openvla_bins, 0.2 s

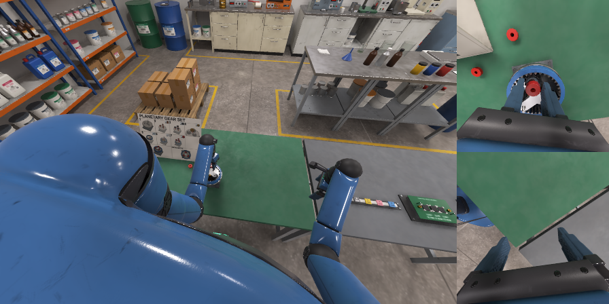R 424 175 734, -2 52 86, 55 -71 44, 94. L -103 80 926, 0 59 81, 87 40 -29, 34. Base. Camera 907, 0 -59 -81

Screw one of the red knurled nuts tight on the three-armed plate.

128 128 128 128 128 128 255 128 128 128 128 128 128 60 128 128 128
